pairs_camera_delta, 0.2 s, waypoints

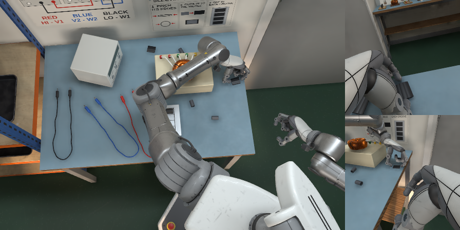R 410 65 1323, -56 29 78, -7 -95 30, 27, tips 15 21 122, 17 81 123, 7 47 80, -11 43 71. L 280 -151 1483, 12 65 75, -97 24 -5, 26, tips 15 -21 122, 17 -80 123, 7 -47 80, -11 -43 71. Base. Camera 1382, -2 -30 -95

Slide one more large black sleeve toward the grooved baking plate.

R: position x=+0 y=+0 z=+0 rotation rx=+0.0 ry=+0.0 rz=+0.0 grip=-1 thumb thumb_x=+0 thumb_y=+0 thumb_z=+0 index index_x=+0 index_y=-1 index_z=+0 middle middle_x=+0 middle_y=+0 middle_z=+0 ring ring_x=+0 ring_y=+0 ring_z=-1 | L: position x=+0 y=+0 z=+0 grip=+2 thumb thumb_x=+0 thumb_y=+1 thumb_z=+0 index index_x=+0 index_y=-2 index_z=+0 middle middle_x=+0 middle_y=+0 middle_z=+0 ring ring_x=+0 ring_y=+0 ring_z=+0 | base forward=+0 left=+0 turn_left=+0.0
